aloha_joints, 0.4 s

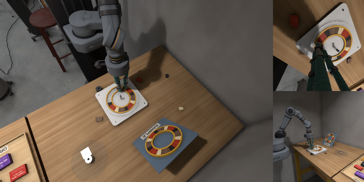R joints -60 85 21 119 -10 39 -130, 452 -9 42, 10 -5 -99, 99 8 9, 26. Torso joints 720. Base. Camera 785 -159 681, -37 28 -89, 57 82 2
[-1.045, 1.478, 0.372, 2.075, -0.176, 0.681, -2.261, 0.21, 0.720, 0.000, 0.000, 0.000]

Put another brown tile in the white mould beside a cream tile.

[-1.014, 1.439, 0.399, 2.037, -0.199, 0.753, -2.231, 0.17, 0.720, 0.000, 0.000, 0.000]
